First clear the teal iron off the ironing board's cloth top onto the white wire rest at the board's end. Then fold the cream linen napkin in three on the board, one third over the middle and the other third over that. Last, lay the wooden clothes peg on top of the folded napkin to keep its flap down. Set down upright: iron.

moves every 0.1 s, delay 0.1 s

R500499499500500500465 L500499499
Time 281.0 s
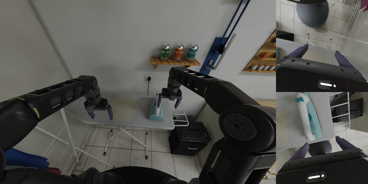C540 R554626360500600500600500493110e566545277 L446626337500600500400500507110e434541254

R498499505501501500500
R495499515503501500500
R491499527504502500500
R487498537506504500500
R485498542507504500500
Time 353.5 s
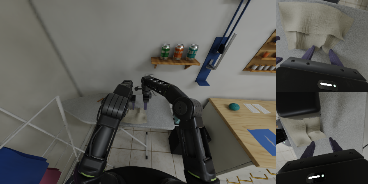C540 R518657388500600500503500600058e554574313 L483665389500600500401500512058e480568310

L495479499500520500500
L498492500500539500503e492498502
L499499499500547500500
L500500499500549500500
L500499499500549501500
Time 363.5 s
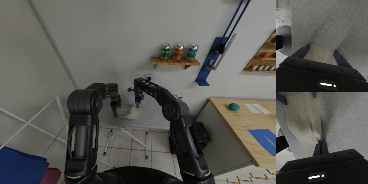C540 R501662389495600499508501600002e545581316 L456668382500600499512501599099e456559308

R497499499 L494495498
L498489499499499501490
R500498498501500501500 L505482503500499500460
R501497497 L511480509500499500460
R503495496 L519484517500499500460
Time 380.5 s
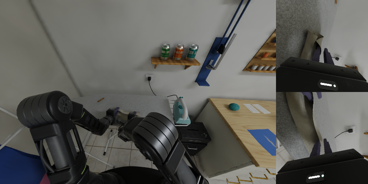C540 R496660372517547586509412546020e514557278 L459658381523540589506408540020e438551294

R501491497495501501500 L500491496494499502500
R500489490491501501500 L499491489488499503500
R498488485489500502500 L498491483485499503500
R497489484489500503500 L497492481484499503500
R498491487488500503503 L497494486484499504503
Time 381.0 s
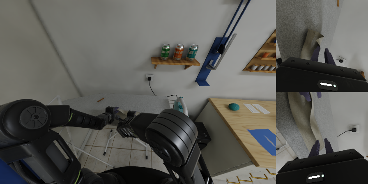C540 R495655368516559579512419558022e522551276 L458654377519557580509418556022e434545279

R499491492488499503500 L495496493484500505500
R500493496489499503505 L497499497486501504505
R501495498491499502500 L500500499490501502500
R501496499492499502500 L501500501492501502500
R500497498493500502503 L500498501493501502500
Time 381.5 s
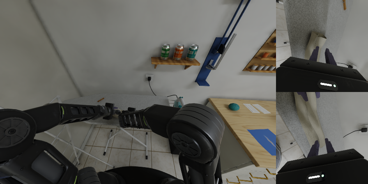C540 R495652365512574566514433573027e534547277 L456653374516575564514434574027e433543270

R501497499492500502500 L499498502491500503500e529495508
R501497500489499503500 L498499503488500504505
R503497502487499504500 L500499504487500504500
R503498504487499504505 L500500504486500504503e538502520
R503498505487499504500 L501499504486500504500
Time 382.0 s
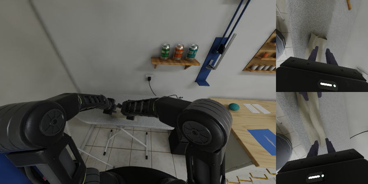C540 R495651365508586550516449585034e542547281 L456653376512588547518452586035e448542276

R503499505486499503503 L502499504486500504500
R503499504486499503500 L503499503486499504500
R503499504487499504500 L504498502486499504505
R503500504487499504500 L505496501486500504500
R502500504487499504500 L507495500486500504500
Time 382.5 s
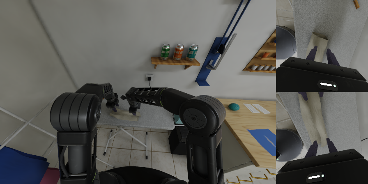C540 R496651368501596526518474595038e548552291 L457652378505598521520478596040e465546288

R502500502491500503500 L505495500490499503500
R501500500496500501503
R500499499 L500499498
hold
hold
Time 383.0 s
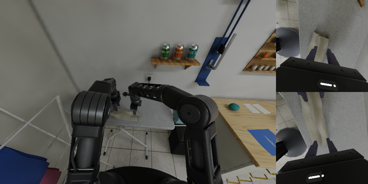C540 R497651369498599515518485597038e549556297 L458651379501600510520490598040e470551294

hold
hold
hold
hold
R500500499500500500510 L499500498499501500503
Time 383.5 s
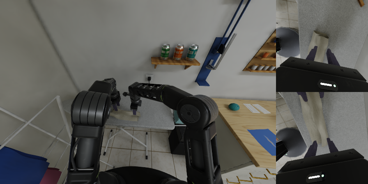C540 R497651369498599515518485597041e549556297 L458651379501599510520490598040e470551294

R497505500496500499500 L494505495497503500500
R493511501492499499512 L488510493495505501507
R491514501490499499500 L484513492494506502500
R492513500491499499489 L485513493494506502500
R496513497494500499500 L490513498e502510513
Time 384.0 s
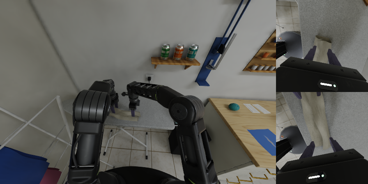C540 R494656370499600503516497599061e545562303 L453656376500600502527498596047e469553298

R501515494498501499477 L497514503
R503516493500501500500 L500515506500499500500
R503514493501501501474 L500515506
R502512495 L499513505
R502510496500500500491 L500510503501499500497
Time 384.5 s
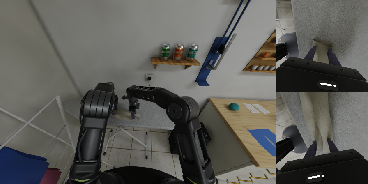C540 R494664367500600500518500598037e543565306 L451664378500600499528501596047e469558304

R501507497 L500506501
R501504498 L500503500
R503501499500502500500 L498501500500498500500
R505499499 L497499499500496500500
R504494499500501500500 L498493499
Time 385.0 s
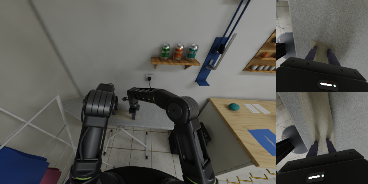C540 R495667367500600500519500598033e544566306 L450667379500600500525500597044e469560306

R502486499 L500484499
R500472498 L500471499e500493492
R500462498 L500463499e500492490
R500473499 L501473499
R500490499 L501490499
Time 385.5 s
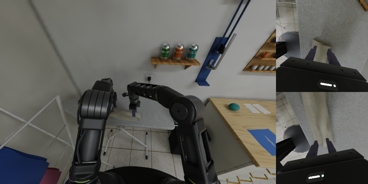C540 R495654367500600500520500598033e545562303 L450654379500600500524500597044e469556303

hold
R500500499
hold
hold
hold
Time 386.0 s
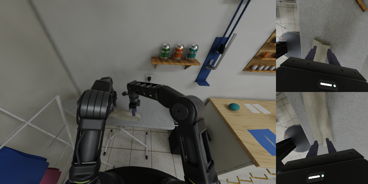C540 R495654367500600500519500598033e545562302 L450654379500600500524500597044e469556302

hold
hold
R490502503500500500510 L499503499500502500505
R479504507500500500520 L498508499500504500508
R475505508500499500500 L497510499500505500500
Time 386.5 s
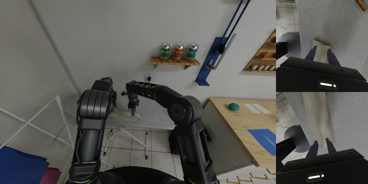C540 R492654368500600500519500598033e544563303 L449655379500600500526500597044e468556302

R476506508500499500527 L498509499500505500511
R476510508501499500500 L498508499500505500500
R478514507501499500493 L498509499500505500500
R488516501 L499512500500503500496
R498516494500500501475 L500514502501501500494
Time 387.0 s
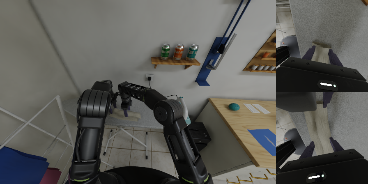C540 R479660372501600500518500598063e533573308 L448661379500600499535500594055e467557304

R502514492 L500513502
R502511494501500500478 L500510501
R501507496 L500506501500500500500
R501503497500500500500 L500503500
R502501498 L500501499500499500500
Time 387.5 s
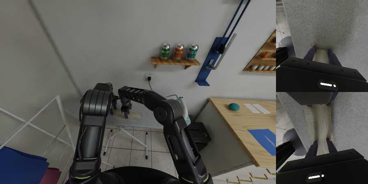C540 R479667370500600501518499598036e533573309 L447667381500600500535500594049e467560307

R502500498 L499499499500497500500
R502494498 L498493500
R502487498 L499486499e503498497
R501477499 L501476499
R500473499 L502472499
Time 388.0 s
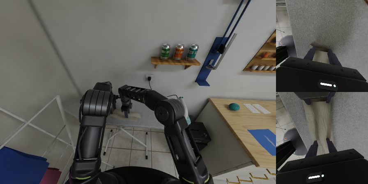C540 R480663369500600500518500598036e534572308 L447663381500600500533500595049e467559307

R500481499 L500481499
hold
hold
hold
R501499499 L501499498
